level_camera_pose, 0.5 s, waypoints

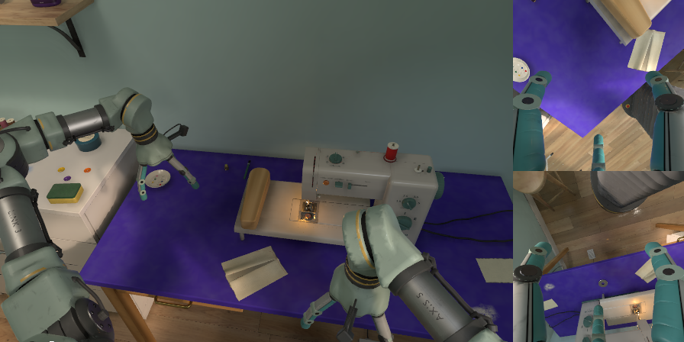R 137 640 297, 0 100 0, -56 0 83, 142, tips 0 -82 147, 71 41 147, -71 41 147. L -270 672 707, 16 99 3, 89 -13 -43, 142, tips 0 82 147, 71 -41 147, -71 -41 147. Camera 1675, -4 68 73, 100 5 0
R534660324500600500444500583142t500500500i500500500m500500500 L433668427516599503589487457142t500500500i500500500m500500500

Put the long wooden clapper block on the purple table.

L435693432518598493596481479142
